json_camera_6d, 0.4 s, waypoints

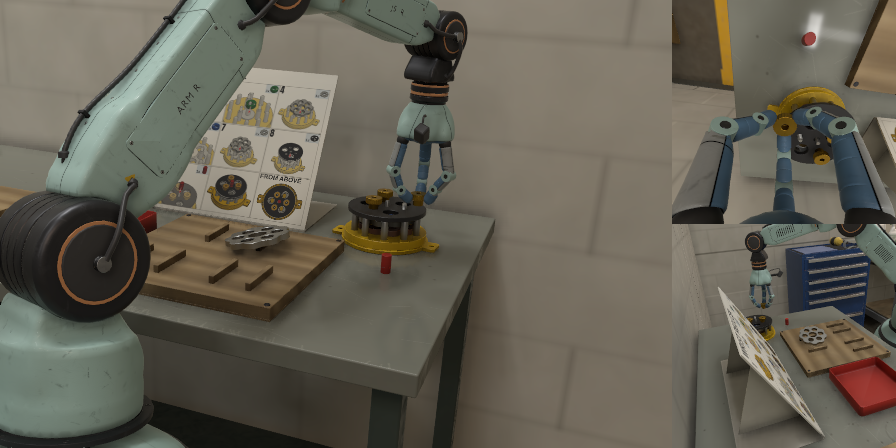R 136 -50 1156, -6 95 31, -75 -25 61, 22, tips 0 -18 146, 17 10 146, -16 9 146. Base. Camera 409, 6 -95 -31
{"arm": {"position": [0.136, -0.050, 1.156], "rotation": [-0.659, 0.198, -0.725, -0.750, -0.247, 0.614], "gripper": 0.022, "thumb": [0.000, -0.018, 0.146], "index": [0.017, 0.010, 0.146], "middle": [-0.016, 0.009, 0.146]}, "base": [0.000, 0.000, 0.000]}

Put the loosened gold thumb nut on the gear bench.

{"arm": {"position": [0.145, -0.020, 1.127], "rotation": [-0.998, -0.049, -0.035, -0.018, -0.306, 0.952], "gripper": 0.007, "thumb": [0.000, -0.008, 0.141], "index": [0.001, 0.003, 0.138], "middle": [-0.001, 0.002, 0.138]}, "base": [0.000, 0.000, 0.000]}
